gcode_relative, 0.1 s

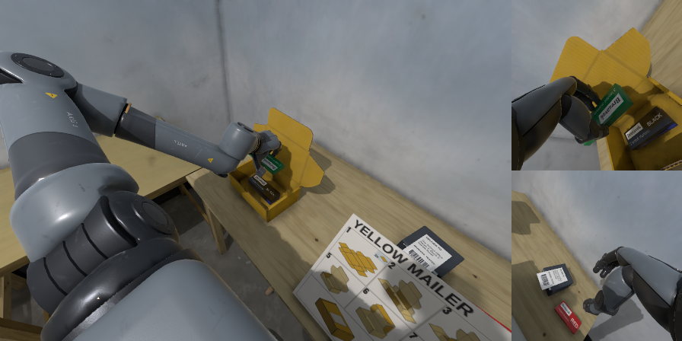R 545 -244 352, 8 3 -100, 97 25 9, 57, tips 17 10 123, 27 83 124, 6 84 125, -16 83 121. L 518 390 200, 22 32 -92, -97 15 -18, 41, tips 17 -16 123, 26 -75 125, 6 -73 125, -14 -65 121. Base. Head 43 46. Camera 109 55 675, 51 48 -72, 68 -73 0

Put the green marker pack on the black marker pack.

T1 G91 G1 X0.0 Y0.0 Z0.0 A0.0 B0.0 C0.0 S56.6
T2 G91 G1 X-0.6 Y0.3 Z-24.8 A0.0 B0.0 C0.0 S26.2
